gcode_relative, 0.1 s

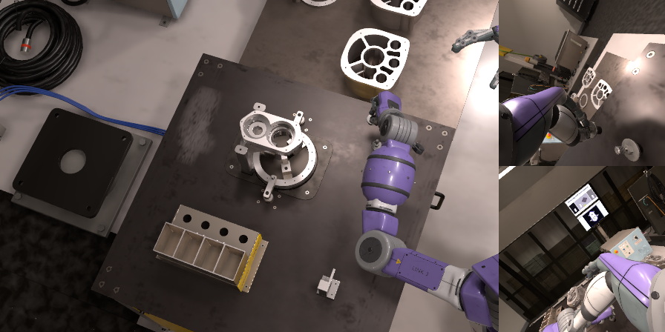R 597 -3 398, -20 94 -27, 97 23 7, 96, tips 15 -12 123, 21 106 124, 4 106 125, -13 107 122. L 705 169 91, 34 34 -88, -72 69 -1, 3, tips 16 -35 124, 23 -53 125, 6 -54 125, -10 -41 61. Camera 27 602 1774, 38 -4 -92, -39 -91 -12

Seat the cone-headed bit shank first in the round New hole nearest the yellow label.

T2 G91 G1 X-12.9 Y17.9 Z6.6 A-0.1 B0.1 C2.3 S0.0
